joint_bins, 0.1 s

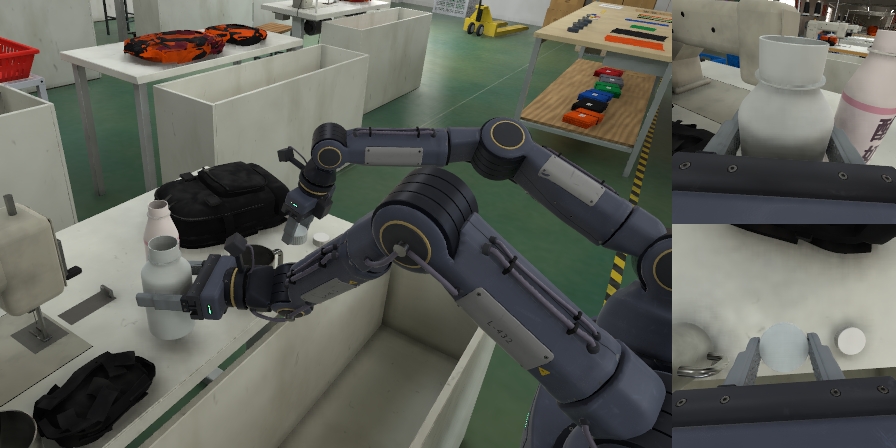R joints -3 72 39 40 -65 71 -147, 717 -59 69, 29 0 -96, 0 -100 0, 49. L joints -6 60 -9 80 35 -54 147, 756 273 118, 89 43 -11, 44 -90 0, 75. Torso joints 394. Camera 205 695 647, 41 -75 -52, -84 -53 9

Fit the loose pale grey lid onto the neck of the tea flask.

124 123 129 123 131 136 124 105 129 121 130 145 108 125 139 159 128
